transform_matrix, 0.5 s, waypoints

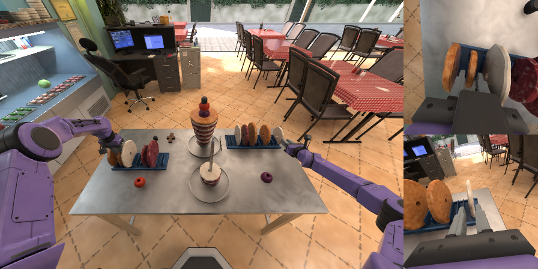R 693 -515 102, 93 1 -37, 1 -100 0, 23. L 605 466 110, 8 0 -100, 1 -100 0, 27. Base. Head 0 45. Camera 132 0 718, 71 0 -70, 0 -100 0
right matrix: 0.373 0.013 0.928 0.693 0.007 -1.000 0.011 -0.515 0.928 0.002 -0.373 0.102; gripper: 0.023
left matrix: 0.997 0.014 0.081 0.605 0.014 -1.000 0.002 0.466 0.081 -0.001 -0.997 0.110; gripper: 0.027
base: 0.000 0.000 0.000
head: 0.002 0.781

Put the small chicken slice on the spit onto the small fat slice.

left matrix: 0.996 0.014 0.083 0.606 0.014 -1.000 0.002 0.466 0.083 -0.001 -0.997 0.102
